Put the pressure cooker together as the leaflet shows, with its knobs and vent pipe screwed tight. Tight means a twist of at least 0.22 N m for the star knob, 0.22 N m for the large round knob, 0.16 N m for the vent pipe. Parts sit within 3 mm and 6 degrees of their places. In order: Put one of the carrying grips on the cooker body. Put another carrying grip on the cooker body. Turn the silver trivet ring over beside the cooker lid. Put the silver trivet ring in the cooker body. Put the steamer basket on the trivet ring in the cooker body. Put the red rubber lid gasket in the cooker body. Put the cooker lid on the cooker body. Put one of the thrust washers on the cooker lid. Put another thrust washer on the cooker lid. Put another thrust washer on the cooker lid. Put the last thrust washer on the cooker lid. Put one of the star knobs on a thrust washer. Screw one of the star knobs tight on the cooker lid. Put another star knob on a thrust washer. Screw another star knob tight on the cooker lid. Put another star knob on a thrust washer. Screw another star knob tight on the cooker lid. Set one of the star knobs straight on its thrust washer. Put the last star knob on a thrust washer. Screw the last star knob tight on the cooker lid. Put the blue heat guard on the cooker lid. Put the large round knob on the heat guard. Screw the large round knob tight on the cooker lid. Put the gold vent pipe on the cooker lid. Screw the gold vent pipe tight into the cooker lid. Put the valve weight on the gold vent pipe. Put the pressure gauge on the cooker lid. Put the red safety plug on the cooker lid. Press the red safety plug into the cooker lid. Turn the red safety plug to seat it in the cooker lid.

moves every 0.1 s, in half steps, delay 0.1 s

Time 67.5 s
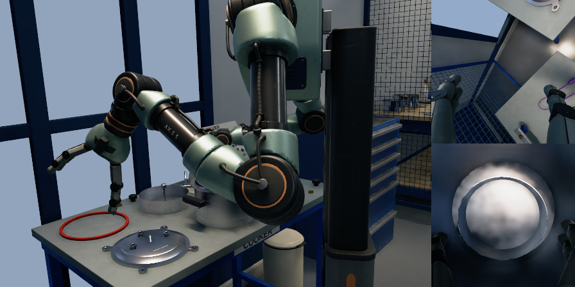C512 R504624584500600499403499475126t500408635i512591635m488590636e580549574 L432562439443581513579558482126t500575645i512426647m488426647e521551389

R496388502
R490386503
R473398512
R448414525
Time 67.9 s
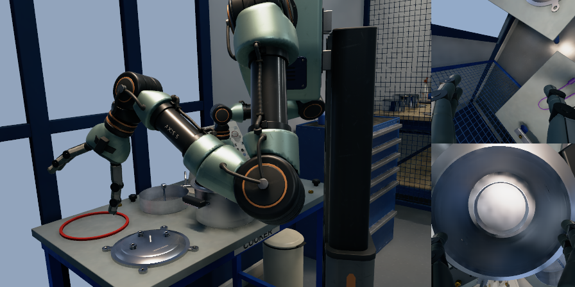C512 R503601585500600499403499475126t500408635i512591635m488590636e582539590 L432562439443581513579559482126t500575645i512426647m488426647e521551389

R426444540500506500500
R409476552500514500500
R405504556500522500500
R403522556500530500500
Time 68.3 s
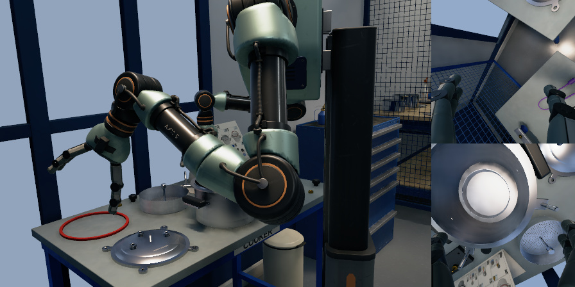C512 R486592594500600499402499481126t500408635i512591635m488590636e567540596 L432562439443581513579558482126t500575645i512426647m488426647e521551389

R405530554500534502500
R403530552502536502500
R403530552502538500500
R405532550502536500500
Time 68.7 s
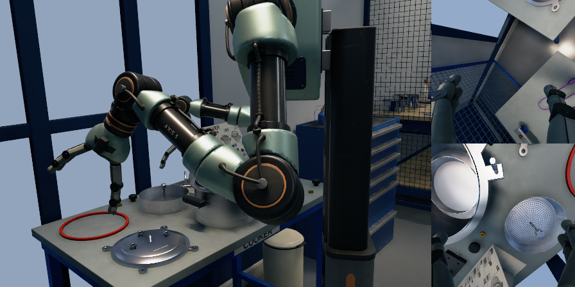C512 R466598605499600498400499506126t500408635i512591635m488590636e545549588 L432562439443581513579559482126t500575645i512426647m488426647e521551389

R413528548502530502500
R424524543504522502500
R443518535504514502500
R462512525
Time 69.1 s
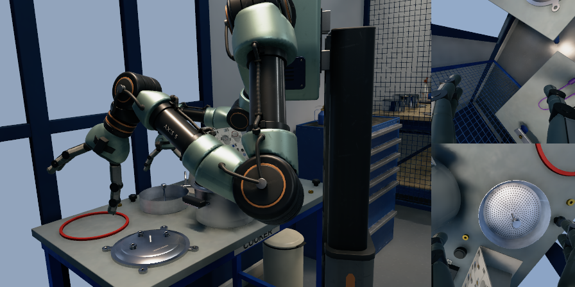C512 R448604614499600498403500525126t500408635i512591635m488590636e523546584 L431562439443581513579558482126t500575645i512426647m488426647e521550389

R479506514
R493502507502500500500
hold
hold
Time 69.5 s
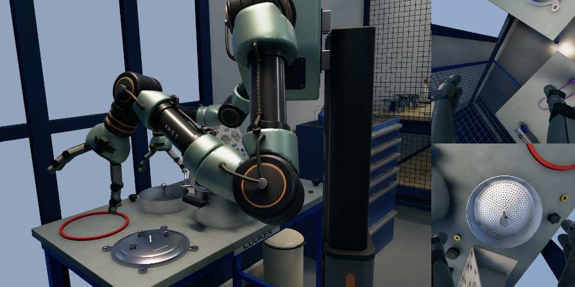C512 R444605617499600499404500527126t500408635i512591635m488590636e515543584 L432562439443581513579558482126t500575645i512426647m488426647e521550388

hold
Rt500501500i500499501
Rt500505504i500495504m500496504
Rt500511508i500489508m500490508
Rt500514509i500485509m500485509
Rt500512507i500487508m500487508
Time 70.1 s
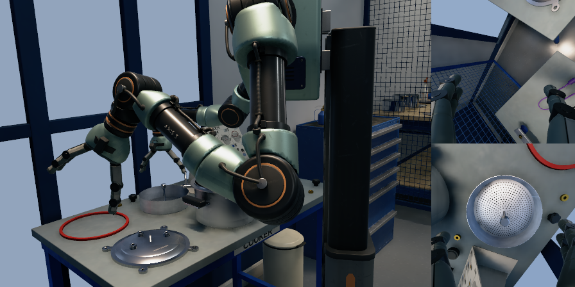C512 R444605617499600499404499527126t500413638i512587639m488587639e516543584 L431562439443581513579558482126t500575645i512426647m488426647e521550388

hold
Rm500496502
hold
hold
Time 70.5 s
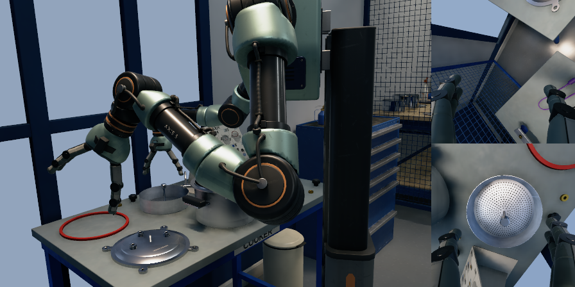C512 R444605617499600499404499527126t500425645i512574647m488574647e516543584 L432562439443581513579558482126t500575645i512426647m488426647e521550388

R502508498t500509500i500491500m500492500
R502516498t500512500i500488500m500488500
R502512498t500511500i500489500m500489500
Rt500508499i500490499m500489499
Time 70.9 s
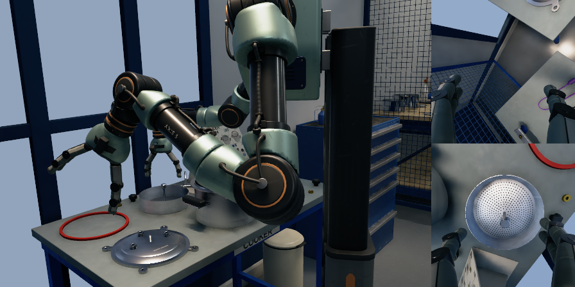C512 R444607617499600499404499527112t500435646i512564647m488564647e515543583 L432562439443581513579558482126t500575645i512426647m488426647e521550388

Rt500507500i500489500m500489500
Rt500506500i500489500m500489500
Rt500506500i500488500m500488500
Rt500507500i500489500m500488500
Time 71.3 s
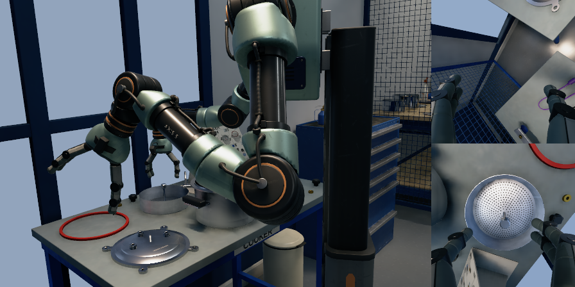C512 R444608617499600499404499527091t500443646i512551647m488551647e515543583 L432562439443581513579558482126t500575645i512426647m488426647e521550388

Rt500508500i500489500m500488500
Rt500509500i500488500m500488500
Rt500509500i500495500m500495500
Rt500509500i500495500m500495500
